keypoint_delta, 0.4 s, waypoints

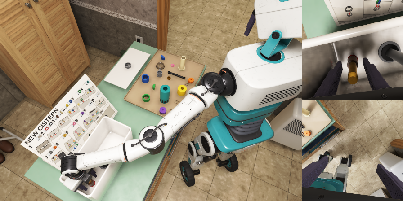R 557 670 884, 0 100 0, 95 0 30, 128. L -287 972 202, 0 100 0, 52 0 86, 55. Base. Camera 1849, 0 83 55, 100 0 0

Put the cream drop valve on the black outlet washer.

R500500500 L504380506
